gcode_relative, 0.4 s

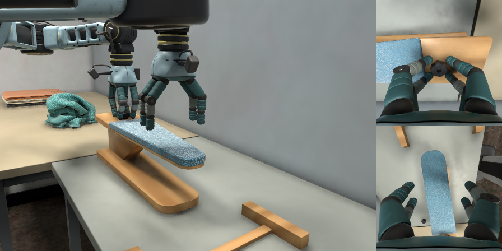R 448 11 974, -1 0 -100, -99 -12 1, 94, tips 18 -54 131, 19 56 132, -19 54 131, -19 -56 131. L 389 290 932, 0 0 -100, -20 98 0, 24, tips 18 20 131, 19 -20 131, -19 -20 131, -19 20 131. Base. Camera 270 -561 1115, 34 91 -25, 94 -34 1

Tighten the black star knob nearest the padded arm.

T1 G91 G1 X1.6 Y10.6 Z-19.4 A0.0 B-0.2 C3.9 S77.6
T1 M100 (thumb) 0.0 6.8 1.0
T1 M100 (index) 0.0 -10.4 1.0
T1 M100 (middle) 0.0 -10.2 1.0
T1 M100 (ring) 0.0 10.6 1.0
